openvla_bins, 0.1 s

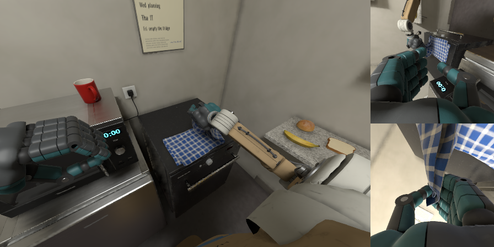R 79 -64 709, -23 -23 95, -77 64 -4, 0, tips 0 -13 181, 43 7 184, 14 7 184, -14 7 184, -43 7 184. L -236 75 325, 68 8 73, -39 88 27, 26, tips 0 27 180, 43 -24 183, 14 -24 183, -14 -24 183, -43 -24 183. Head -31 39. Camera 604, 0 -77 -63

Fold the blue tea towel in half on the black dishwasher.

126 131 128 128 127 125 0 128 128 128 128 128 128 128 128 128 128 128 128 128 128 128 128 128 128 128 128 128 43 128 128 128 128 128 128 128 128 128 128 128 128 128 128 128 128 128
